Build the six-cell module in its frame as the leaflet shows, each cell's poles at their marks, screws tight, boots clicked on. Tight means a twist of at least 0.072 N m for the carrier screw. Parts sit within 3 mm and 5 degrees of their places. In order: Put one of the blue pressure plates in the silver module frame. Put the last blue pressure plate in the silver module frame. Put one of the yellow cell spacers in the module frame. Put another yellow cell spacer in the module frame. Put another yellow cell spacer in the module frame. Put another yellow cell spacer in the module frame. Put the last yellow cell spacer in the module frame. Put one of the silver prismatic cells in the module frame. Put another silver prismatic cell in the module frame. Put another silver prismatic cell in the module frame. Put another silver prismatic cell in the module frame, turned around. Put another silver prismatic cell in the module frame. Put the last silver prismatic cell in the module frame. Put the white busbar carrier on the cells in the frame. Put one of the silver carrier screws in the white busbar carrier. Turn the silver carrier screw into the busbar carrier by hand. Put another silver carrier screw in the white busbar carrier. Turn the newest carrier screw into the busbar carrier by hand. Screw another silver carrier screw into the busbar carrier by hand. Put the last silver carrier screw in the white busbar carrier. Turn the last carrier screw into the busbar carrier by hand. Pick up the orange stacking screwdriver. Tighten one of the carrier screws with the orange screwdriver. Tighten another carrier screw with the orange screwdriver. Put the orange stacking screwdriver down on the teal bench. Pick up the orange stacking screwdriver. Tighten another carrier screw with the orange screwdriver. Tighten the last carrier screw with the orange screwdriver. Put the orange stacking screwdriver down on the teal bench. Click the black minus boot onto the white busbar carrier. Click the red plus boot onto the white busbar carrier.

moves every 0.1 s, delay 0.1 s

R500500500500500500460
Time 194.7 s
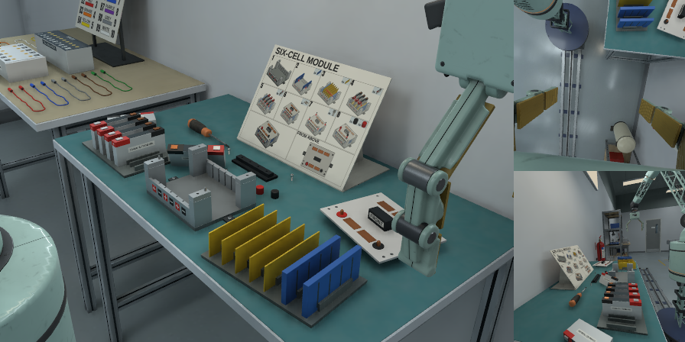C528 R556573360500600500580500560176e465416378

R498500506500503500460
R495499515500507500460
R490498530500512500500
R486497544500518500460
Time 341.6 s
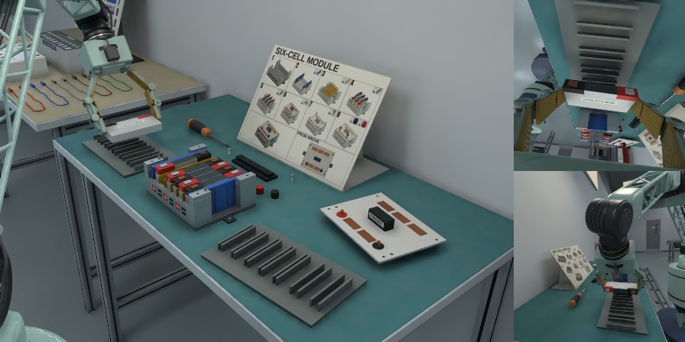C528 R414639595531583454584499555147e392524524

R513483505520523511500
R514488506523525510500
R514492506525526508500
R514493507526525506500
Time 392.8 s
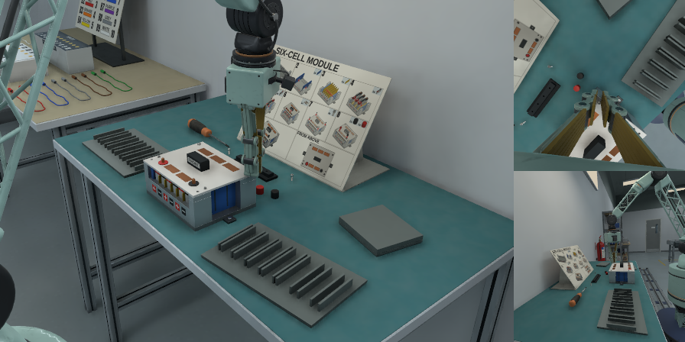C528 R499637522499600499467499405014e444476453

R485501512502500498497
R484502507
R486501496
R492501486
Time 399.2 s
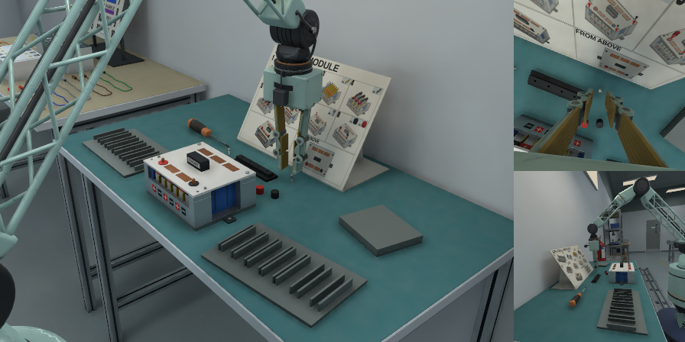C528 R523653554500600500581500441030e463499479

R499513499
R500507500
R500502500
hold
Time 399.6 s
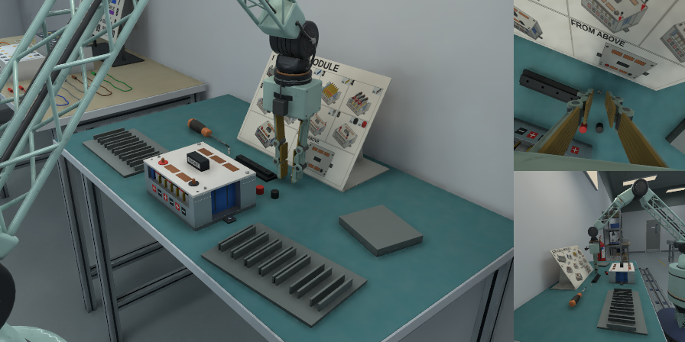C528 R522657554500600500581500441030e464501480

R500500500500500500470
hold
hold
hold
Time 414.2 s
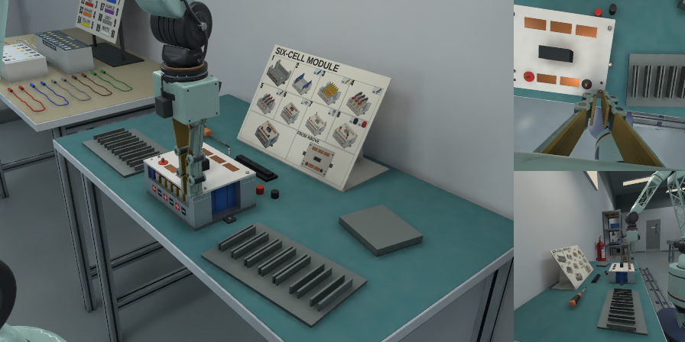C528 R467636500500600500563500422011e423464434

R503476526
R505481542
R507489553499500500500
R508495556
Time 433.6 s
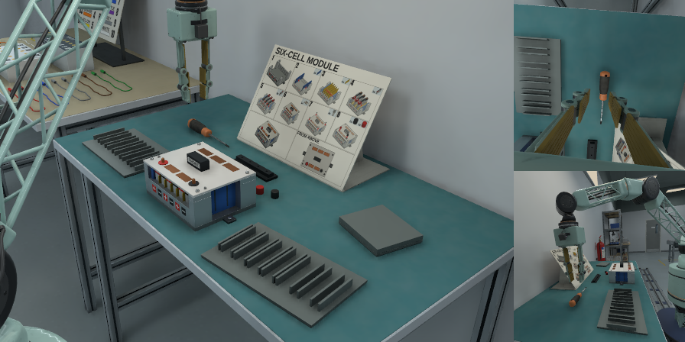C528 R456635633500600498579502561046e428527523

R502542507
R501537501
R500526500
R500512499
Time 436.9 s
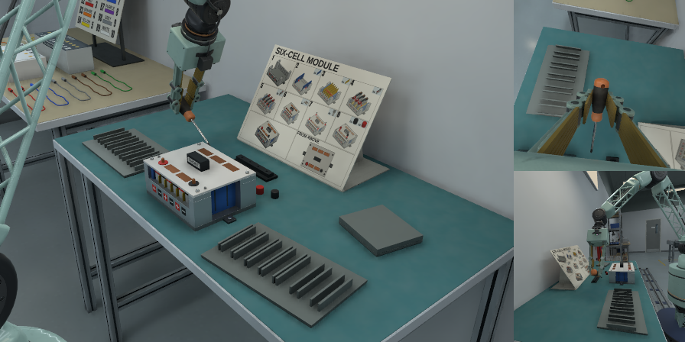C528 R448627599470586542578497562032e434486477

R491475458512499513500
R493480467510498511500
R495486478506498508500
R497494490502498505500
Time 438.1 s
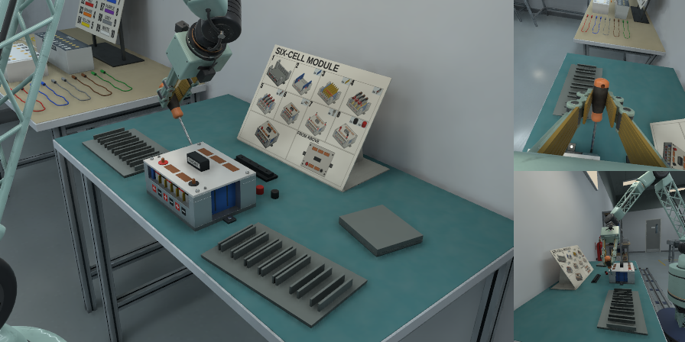C528 R446618583457572554578500563032e438478462

R503496495496500497500
R504495495493500495500
R505493495491500492500
R505492494489500490500
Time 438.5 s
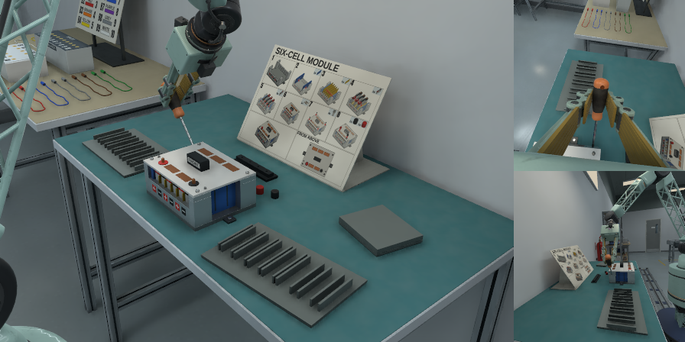C528 R448616581461578548578500563032e435476460

R505491493488500490500
R505491492487500489500
R507491492486500489500
R507491491485500488500
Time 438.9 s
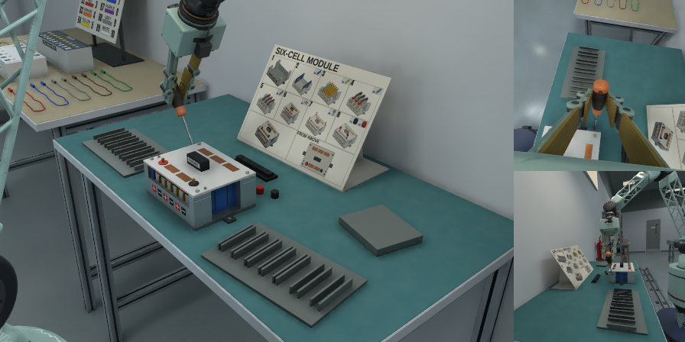C528 R450612577473590534578500563031e429474459

R508493491485500488500
R507494490485500488500
R507495490486500488500
R507496491486500488500
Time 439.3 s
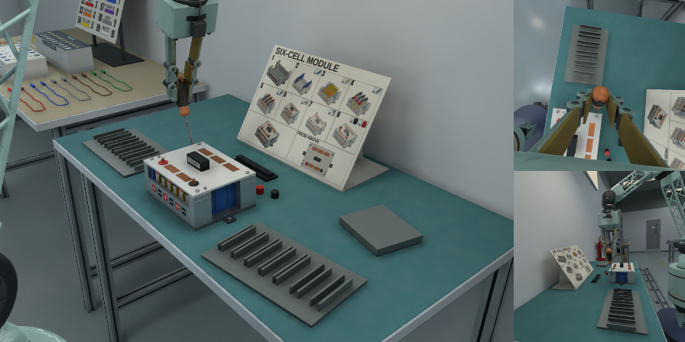C528 R453610573487598515578500563031e424475462

R507497491487500489500
R507498492487500490500
R506499492488500490500
R506499493489500491500
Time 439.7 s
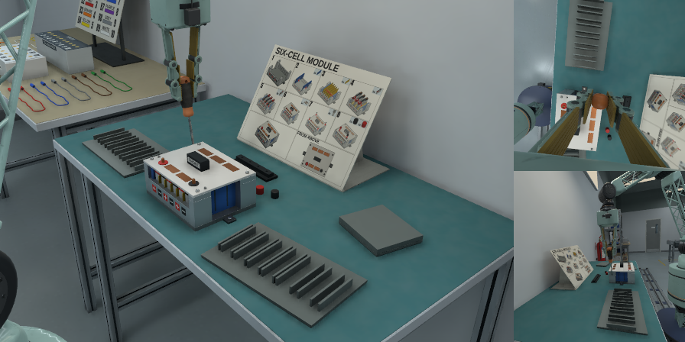C528 R457608570501600499578500562032e421477468

R504499494491499493500
R503500495493499495500
R502500496495500496500
R500500499498500498500
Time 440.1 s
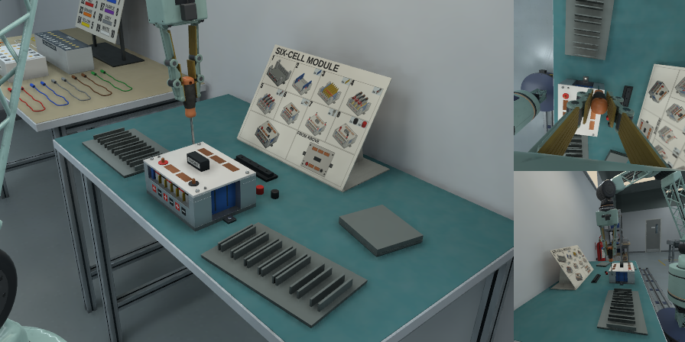C528 R458608568508599490578500563031e419479472

R498498502
R497494504500500501500
R498484502502500502500
R502475496505500504500
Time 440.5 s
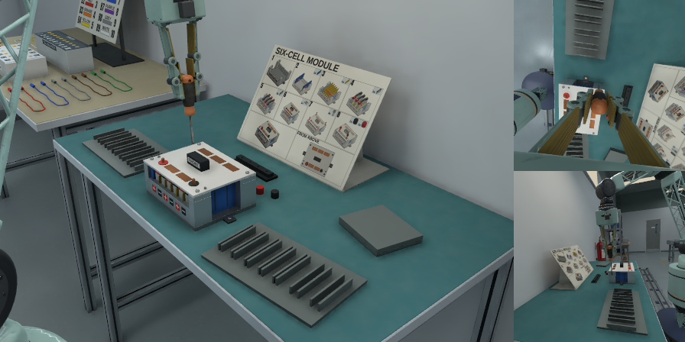C528 R457605569508599490578500563031e419479472

R506470491506500505500
R508474487506500505500
R509485482504500504500
R510494478502500502500
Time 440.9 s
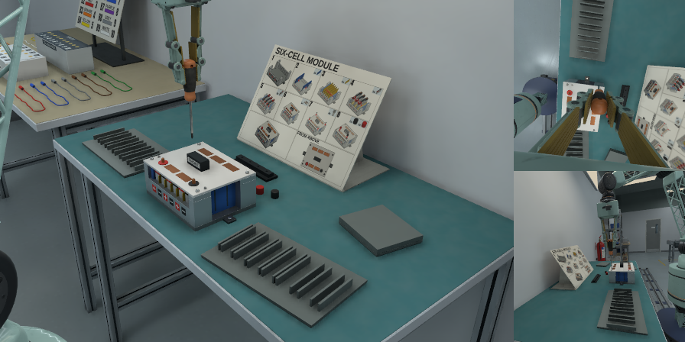C528 R460595564501600499578500563031e420473460

R509502482501500501500
R506504488
R503503494
hold
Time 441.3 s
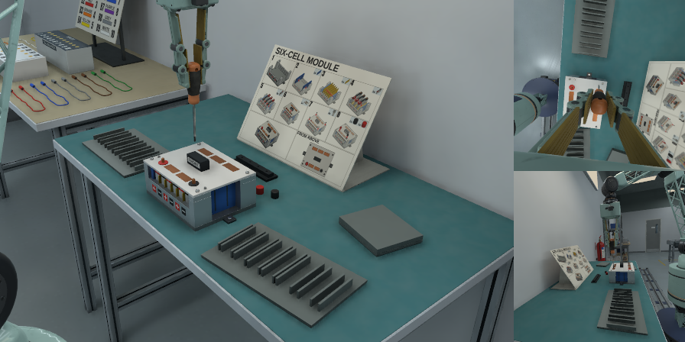C528 R463596558500600500578500563031e421471455

hold
hold
R502501505
R504501510
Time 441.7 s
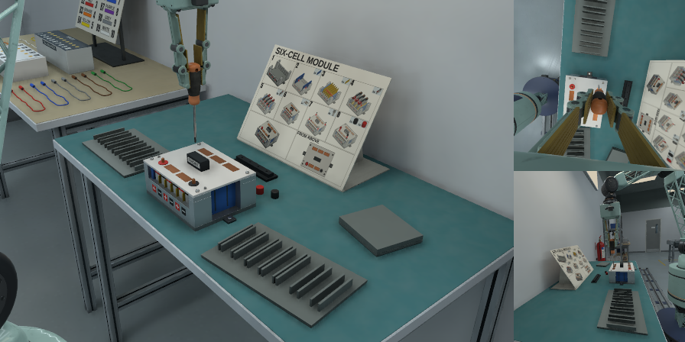C528 R463596559501600500578500563031e421471456

R505502511
R503502508
R502502504501500500500
R500503501
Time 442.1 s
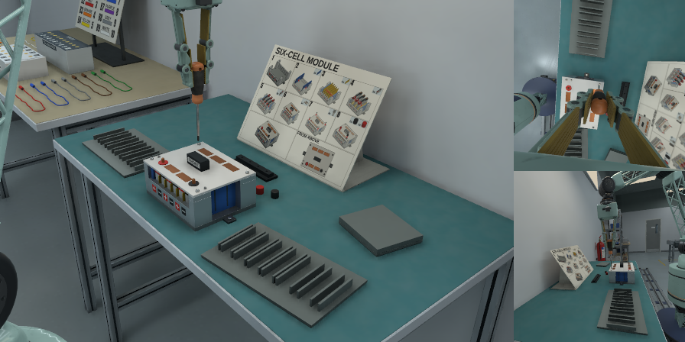C528 R465597562500600499578500563031e423473459

R500503500
R500503500
R500504500
R500504500
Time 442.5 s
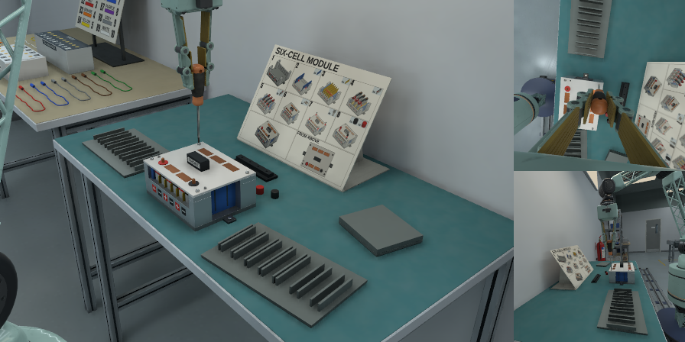C528 R465599562500600500578500563031e423473460

R500503500
R500503500
R500504500
hold
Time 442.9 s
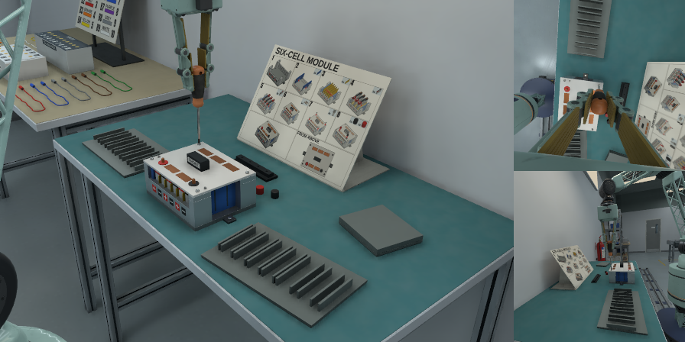C528 R465599562500600500578500563031e423473460

hold
R500505500500506500500
R500505500500514500500
R500505500500525500500
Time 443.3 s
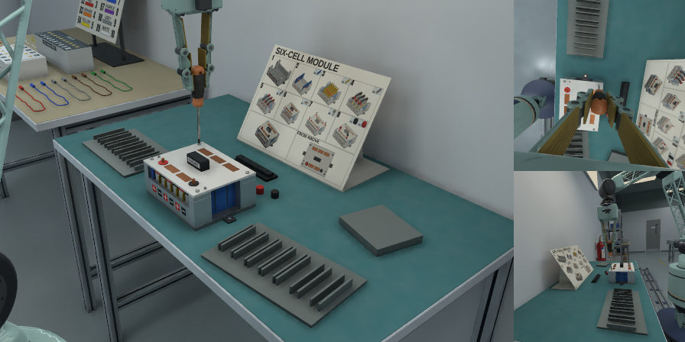C528 R465599562501600500583499555031e423473460

R500505500500533501500
R500505500500537501500
R500505500500538501500
R500505500500538500500
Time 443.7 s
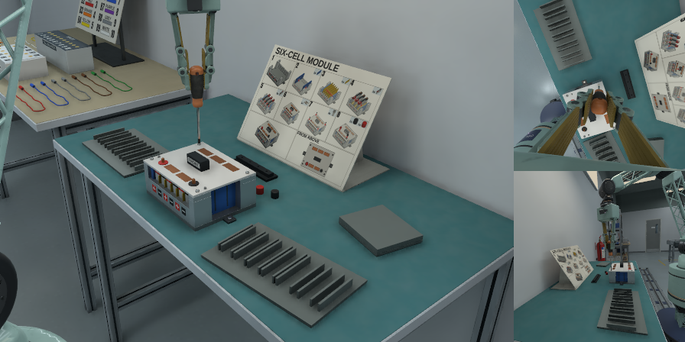C528 R465599562500600500600500507031e423473460

R500505500500538500500
R500505500500538501500
R500504500501538501500
R500504500501538500500
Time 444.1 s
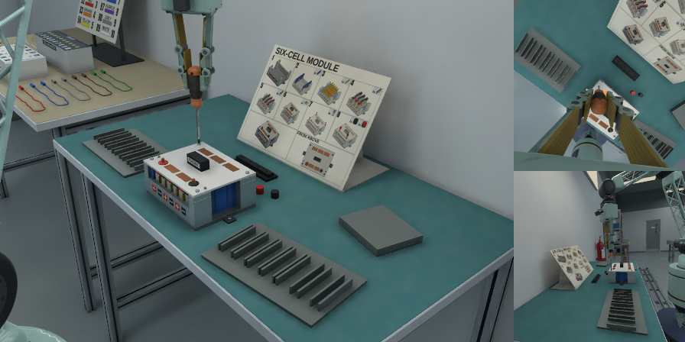C528 R465599562500600500589500454031e423473460

R500504500500539500500
R500504500500539501500
R500504500501539501500
R500504499501539500500
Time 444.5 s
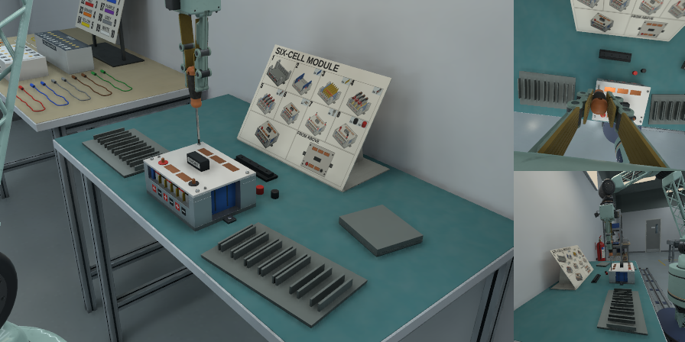C528 R465599562500600500551500414031e423474460

R500504500500539500500
R500504500500539500500
R500504500501540500500
R499504500501540500500
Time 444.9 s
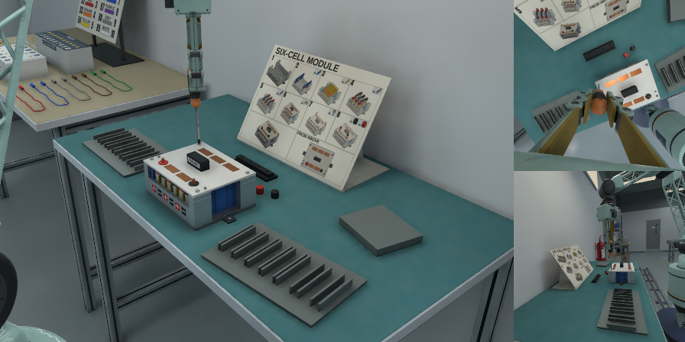C528 R465599561500600500499500400031e423473459

R500504500500540500500
R500503500500541500500
R500503500500541500500
R499503500500541500500
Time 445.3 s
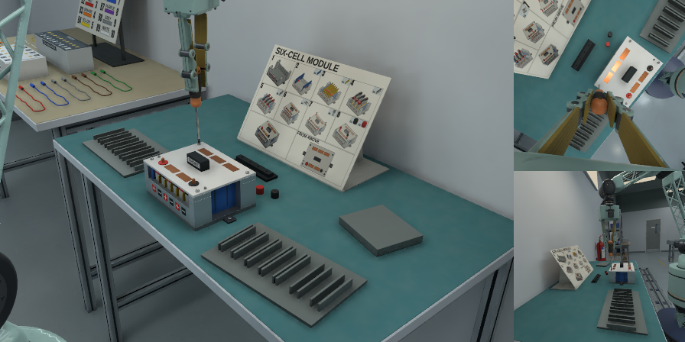C528 R465599561500600500446500416031e423473459

R499503500500539500500
R499503500500531500500
R500503500500522500500
R500503500500516500500
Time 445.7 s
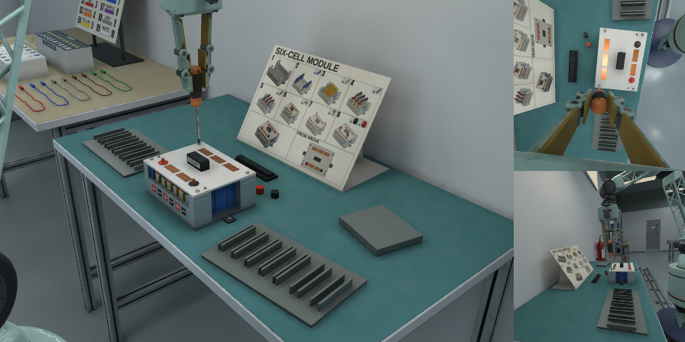C528 R464599561500600500417500445034e423473459

R500503500500515500500
R500503500500515500500
R500503500500515500500
R500503500500510500500
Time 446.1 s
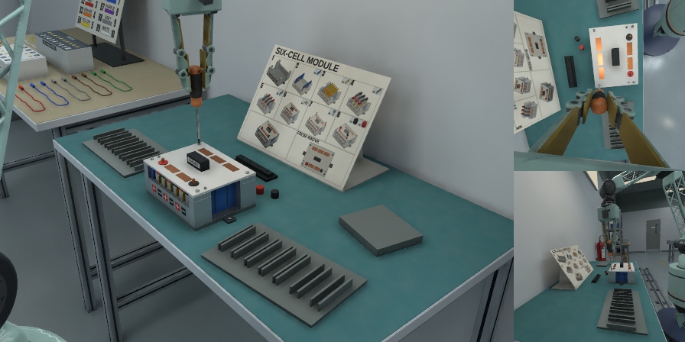C528 R464600561500600500408500461034e423473459

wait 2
R500500500
R500498500
R500495500
R500493500500501500500
R500493500500495500500
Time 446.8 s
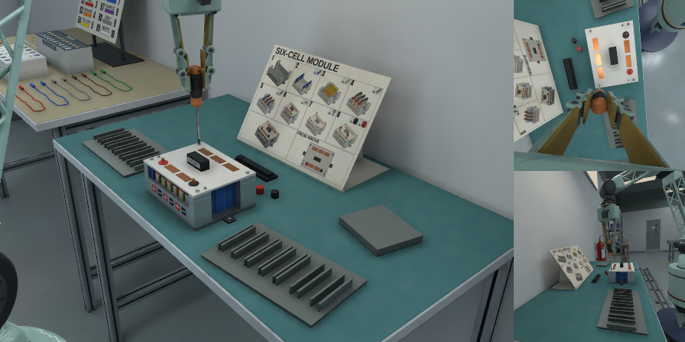C528 R464600562500600500407500463033e423473459

R500493500500486500500
R500496500500474500500
R500501500500466500500
R500501500499462500500
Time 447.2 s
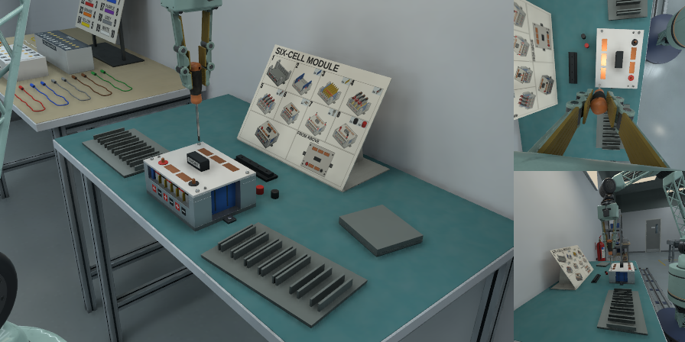C528 R464598562500600500425500434033e422473458

R499500500500461500500
R499500500500461500500
R500499499500461500500
R500500500500461500500
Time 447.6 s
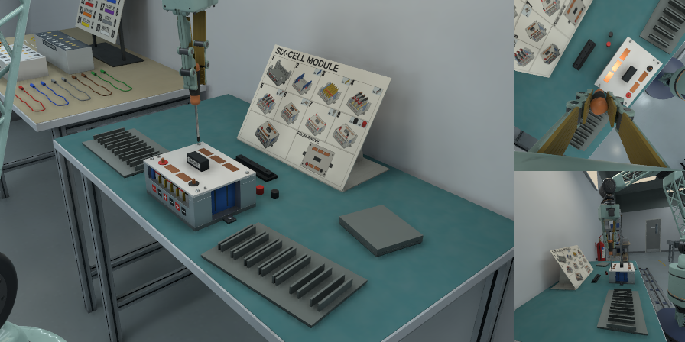C528 R464598561500600500474500404033e422473458

R500500500499461500500
R500500500499461500500
R500500500500461500500
R500500500500461500500
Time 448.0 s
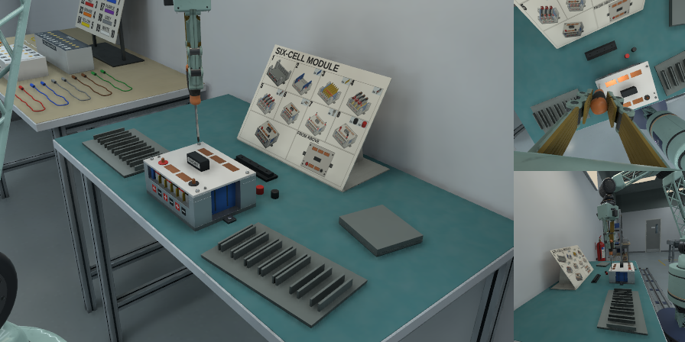C528 R464598562500600500531500405033e422473459

R500499500500461500500
R500500501500461500500
R500500500500461500500
R500500500500461500500
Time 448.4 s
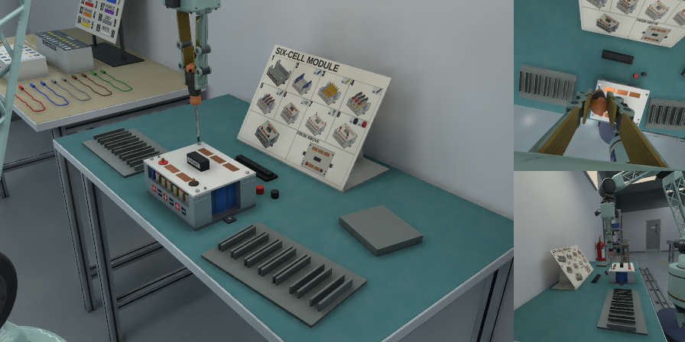C528 R464598562500600500578500438033e422473459

R500499500500461500500
R500500500500461500500
R500500500500461500500
R500500500500461500500
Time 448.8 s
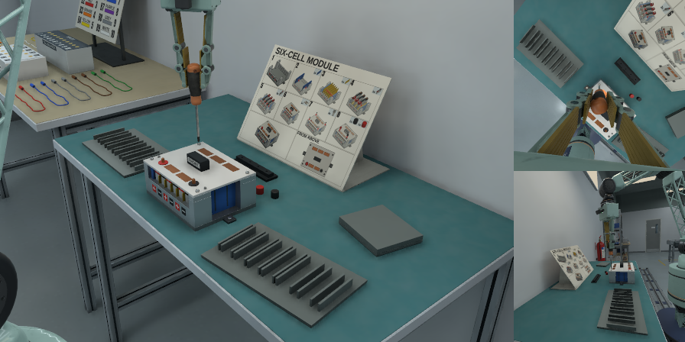C528 R464598562500600500600500491033e423473459

R500499500500460500500
R500500500500460500500
R500500500500461500500
R500500500500461500500
